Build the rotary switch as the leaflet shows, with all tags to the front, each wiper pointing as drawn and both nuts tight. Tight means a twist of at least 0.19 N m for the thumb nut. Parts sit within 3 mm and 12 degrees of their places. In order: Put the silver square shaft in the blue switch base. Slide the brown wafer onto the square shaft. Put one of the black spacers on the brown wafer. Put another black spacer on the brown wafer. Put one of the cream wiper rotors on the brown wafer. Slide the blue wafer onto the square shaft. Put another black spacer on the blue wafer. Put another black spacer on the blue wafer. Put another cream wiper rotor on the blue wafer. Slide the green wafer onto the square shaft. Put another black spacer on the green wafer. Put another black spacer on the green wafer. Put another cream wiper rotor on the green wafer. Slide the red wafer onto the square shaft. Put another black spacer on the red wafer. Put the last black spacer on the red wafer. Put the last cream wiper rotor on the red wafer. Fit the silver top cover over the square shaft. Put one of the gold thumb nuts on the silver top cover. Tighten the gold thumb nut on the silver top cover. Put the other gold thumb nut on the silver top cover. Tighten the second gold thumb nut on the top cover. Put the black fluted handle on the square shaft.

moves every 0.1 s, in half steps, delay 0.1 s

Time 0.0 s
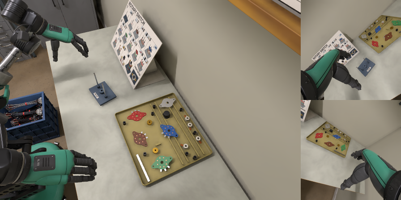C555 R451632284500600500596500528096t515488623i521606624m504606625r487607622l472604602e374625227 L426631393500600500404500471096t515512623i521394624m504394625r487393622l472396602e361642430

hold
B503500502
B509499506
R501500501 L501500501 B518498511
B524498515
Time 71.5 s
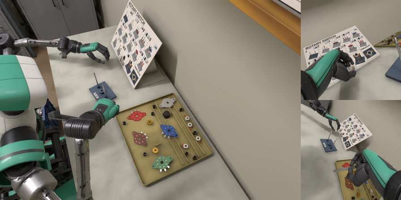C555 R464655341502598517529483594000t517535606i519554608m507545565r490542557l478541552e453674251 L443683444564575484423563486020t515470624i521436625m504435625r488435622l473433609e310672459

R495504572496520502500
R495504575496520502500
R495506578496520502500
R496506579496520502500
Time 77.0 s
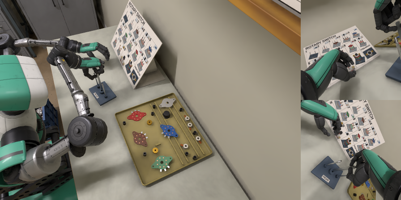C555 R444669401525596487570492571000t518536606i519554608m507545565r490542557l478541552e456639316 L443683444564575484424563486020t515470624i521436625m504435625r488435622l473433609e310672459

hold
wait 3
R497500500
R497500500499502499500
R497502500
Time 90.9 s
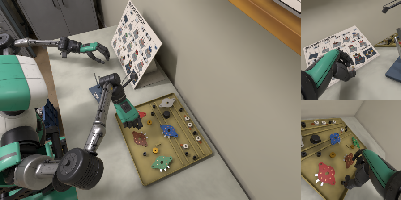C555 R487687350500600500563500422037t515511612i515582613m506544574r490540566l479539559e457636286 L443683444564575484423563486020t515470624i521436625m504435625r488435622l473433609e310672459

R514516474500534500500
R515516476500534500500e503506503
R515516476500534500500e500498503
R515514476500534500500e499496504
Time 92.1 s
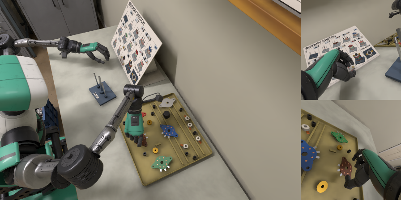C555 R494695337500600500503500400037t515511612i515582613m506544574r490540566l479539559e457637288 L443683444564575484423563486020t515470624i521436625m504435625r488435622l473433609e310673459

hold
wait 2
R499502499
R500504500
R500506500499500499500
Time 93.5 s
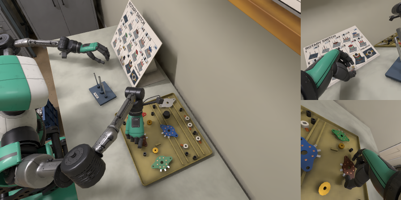C555 R494700337500600499503499400037t515511612i515582613m506544574r490540566l479539559e458639288 L443683444564575484423563486020t515470624i521436625m504435625r488435622l473433609e310673459

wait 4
R500500500
R501502499
hold
R501502499
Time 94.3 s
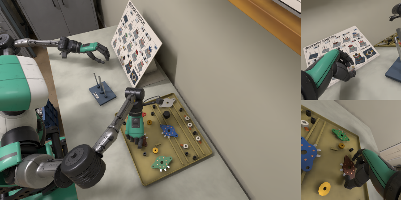C555 R494700337500600499503499400037t515511612i515582613m506544574r490540566l479539559e458639288 L443683444564575484423563486020t515470624i521436625m504435625r488435622l473433609e310673459

hold
R499502499
R499502499
R500502500
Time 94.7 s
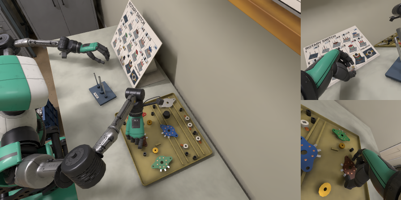C555 R495700336500600499503499400037t515511612i515582613m506544574r490540566l479539559e458639288 L443683444564575484423563486020t515470624i521436625m504435625r488435622l473433609e310673459

R500502500497500500500
R500504500
R499504499500500500500
R500500500500500500500
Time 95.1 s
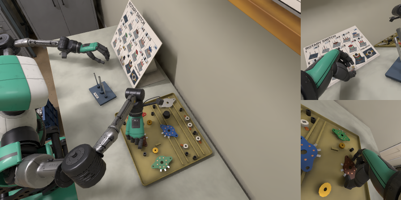C555 R495701336500600498503498400037t515511612i515582613m506544574r490540566l479539559e458639289 L443683444564575484424563486020t515470624i521436625m504435625r488435622l473433609e310673459

Rt499500501
hold
R499500499
R499500499
hold
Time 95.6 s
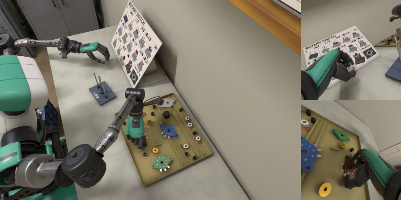C555 R495701336500600498503498400037t515512612i515582613m506544574r490540566l479539559e458639289 L443683444564575484423563486020t515470624i521436625m504435625r488435622l473433609e310673459

Rt500502497i500498497
R499502499503500500500t500502500i500497500
R499504499t501506499i501495499m500500498r500501498l500500498
Rt500508499i501493499m500500497r500500497l501500497
R500504500t501507498m500500497r500500497
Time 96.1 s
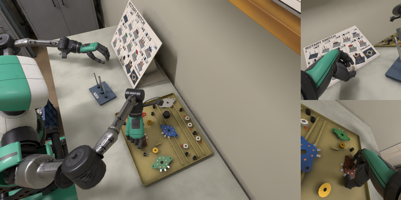C555 R494701336500600499503499400033t515513611i515579612m506544574r490540566l478539559e458639288 L443683444564575484423563486020t515470624i521436625m504435625r488435622l473433609e310673459

Rt500503499i500498499m500500497r500500497l501501497
Rm500500497r500500497
R501504499t500502500m500500497
Rm500500497r500501498l500501499
hold
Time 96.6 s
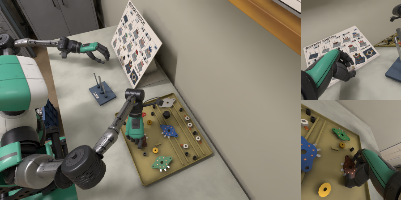C555 R495701336500600499503499400030t515516610i515578611m506544569r490540561l479540555e458639288 L443683444564575484424563486020t515470624i521436625m504435625r488435622l473433609e310673459

hold
hold
hold
R500502500
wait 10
R500500500
hold
R500502500
hold
Rt501502499
hold
hold
Rt500503500i500497499m500500499r500501499l500500499
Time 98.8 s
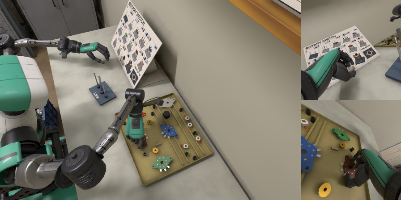C555 R495701336500600499503499400031t515516610i515578611m506544566r490542559l479541553e459639288 L443683444564575484424563486020t515470624i521436625m504435625r488435622l473433609e310673459

Rt500504500i501496499m500501498r500501498
Rl500501498
Rt500504499m500501498r500501497
Rm500500498l500501498
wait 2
R501496499
R501494499
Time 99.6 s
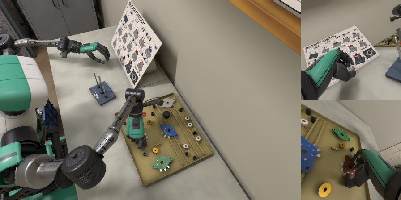C555 R495701336500600499503499400031t516516610i516578611m506545563r490543556l478542551e459639288 L443683444564575484424563486020t515470624i521436625m504435625r488435622l473433609e310673459

R501490499
R500488500
R500484500
R499482501
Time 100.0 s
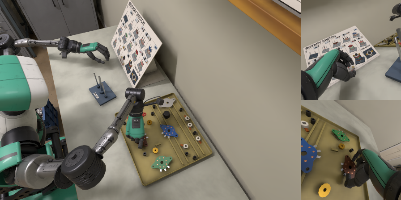C555 R495699336500600499503499400031t516516610i516578611m506545563r490543556l478542551e458639288 L443683444564575484424563486020t515470624i521436625m504435625r488435622l473433609e310673459

R499480499
R499480499
hold
hold
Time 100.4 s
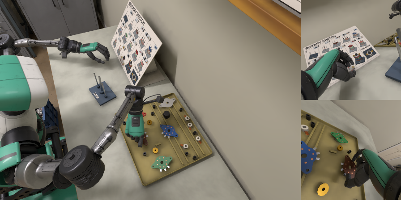C555 R495695336500600499503499400031t516516610i516578611m506545563r490543556l478542551e458638288 L443683444564575484424563486020t515470624i521436625m504435625r488435622l473433609e310673459

R500500500
hold
R499496501e496492502
R497490503500496500500e494488503
R496482507500490500500e492486503
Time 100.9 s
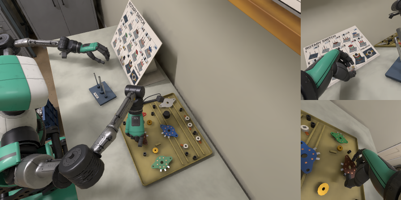C555 R495695336500600499503499400031t516516610i516578611m506545563r490543556l478542551e457637288 L443683444564575484424563486020t515470624i521436625m504435625r488435622l473433609e310673459

R493474510500484500500e490486502
R490466513500478500500e487482499
R490458516500472500500e486480498
R489456517500468500500e487480496
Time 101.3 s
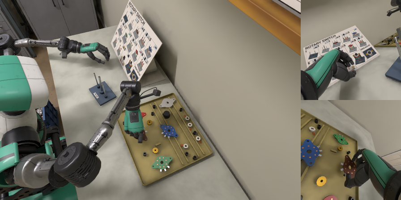C555 R493689339500600499516499401031t516516610i516578611m506545563r490543556l478542551e455634288 L443683445564575484423563486020t515470624i521436625m504435625r488435622l473433609e310673459

R489460517500468500500e487482496
R489462520500468500500
R489468520500468500500
R489468520500468500500
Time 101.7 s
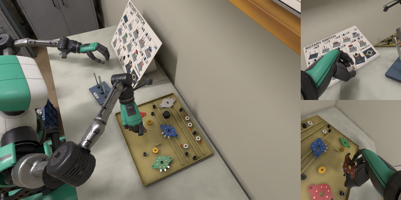C555 R491681343500600499539499408031t516516610i516578611m506545563r490543556l478542551e453630288 L443683444564575484423563486020t515470624i521436625m504435625r488435622l473433609e310673459

R488470519500468500500
R486470520500466500500
R485470519501466499500
R485470519501468499500
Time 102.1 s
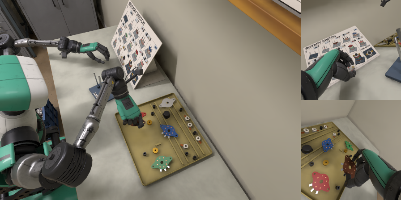C555 R489675347500600499560499420031t516516610i516578611m506545563r490543556l478542551e451628286 L443683444564575484424563486020t515470624i521436625m504435625r488435622l473433609e310673459

R482470519500468500500e487486493
R481472520501468501500
R482472519501468501500
R486472517500468500500
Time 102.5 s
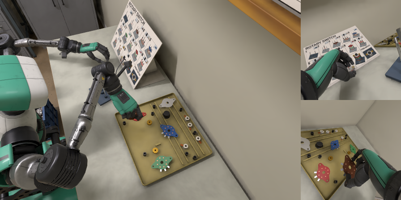C555 R485668351500600500578500438031t516516610i516578611m506545563r490543556l478542551e448626284 L443683444564575484424563486020t515470624i521436625m504435625r488435622l473433609e310673459

R485476519500468500500
R481480520500468500500
R479480522500466500500e507512490
R481482520500466500500
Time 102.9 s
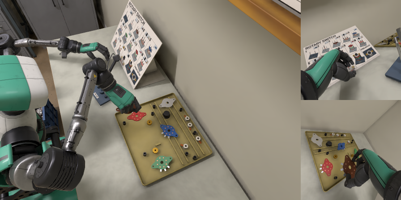C555 R482664355501600499589499455031t516516610i516578611m506545563r490543556l478542551e448625283 L443683444564575484423563486020t515470624i521436625m504435625r488435622l473433609e310673459

R482488519500468500500
R481488520501468499500e507510493
R478488520501468501500e514518494
R478490520501468501500
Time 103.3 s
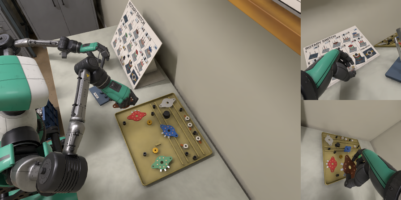C555 R477661360501600500598499481031t516516610i516578611m506545563r490543556l478542551e450629281 L443683444564575484424563486020t515470624i521436625m504435625r488435622l473433609e310673459

R481494520500468500500
R482498522500468500500
R481500520500468500500e511516494
R481500520500466500500e517524497
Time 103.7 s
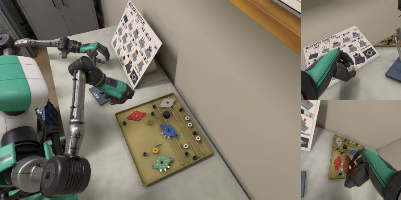C555 R474661364501600500600499501031t516516610i516578611m506545563r490543556l478542551e451630280 L443683444564575484424563486020t515470624i521436625m504435625r488435622l473433609e310673459

R483500520501466501500
R483500520501468501500
R482498519501468499500
R479500519500468500500
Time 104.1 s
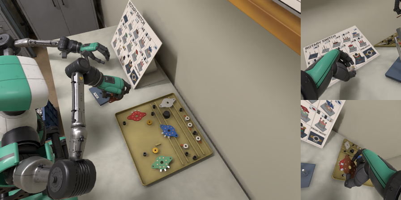C555 R470661368501600500597499524031t516516610i516578611m506545563r490543556l478542551e453634279 L443683444564575484423563486020t515470624i521436625m504435625r488435622l473433609e310673459

R481500520500468500500
R482500522501468501500e517524505
R482498522501466501500
R482498522500466500500
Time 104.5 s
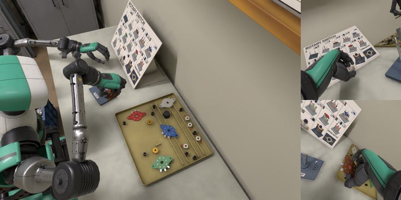C555 R466661373500600500589500547031t516516610i516578611m506545563r490543556l478542551e455637279 L443683444564575484424563486020t515470624i521436625m504435625r488435622l473433609e310673459

R482500522500468500500
R481500523501468501500
R479498522501468501500
R476498522501468499500
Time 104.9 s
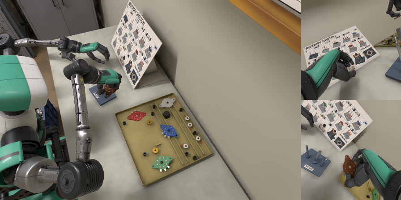C555 R462661377500600500575500566031t516516610i516578611m506545563r490543556l478542551e457640281 L443683444564575484423563486020t515470624i521436625m504435625r488435622l473433609e310673459

R477498525501468499500
R477498527500466500500
R478498529500468500500
R477500530501468501500e505504518
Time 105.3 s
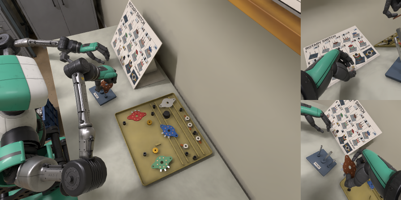C555 R458660383501600500557499582031t516516610i516578611m506545563r490543556l478542551e459642283 L443683444564575484423563486020t515470624i521436625m504435625r488435622l473433609e310673459

R473502535501468501500e505502521
R471504539500468500500
R469502545501468499500
R470504549503466500500
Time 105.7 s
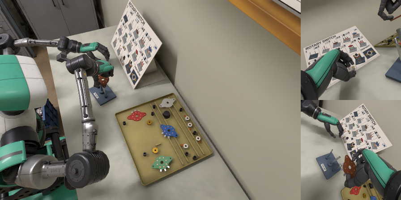C555 R452661390501600501537499593031t516516610i516578611m506545563r490543556l478542551e460642288 L443683444564575484424563486020t515470624i521436625m504435625r488435622l473433609e310672459

R471504547503466500500
R474506542503468500500t499504500i500495498m500501499
R482508527501474499500
R490512513501480499500
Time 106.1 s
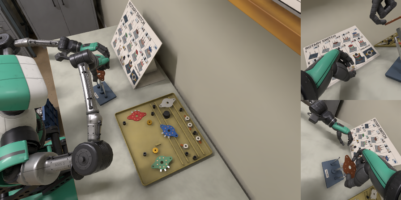C555 R446662400501600502514498599031t515515610i516578610m506545563r490543556l478542551e462645297 L443683444564575484423563486020t515470624i521436625m504435625r488435622l473433609e310672459

R497518503500488500500
R499520499501496501500e504510493
R500514497e500500492
hold
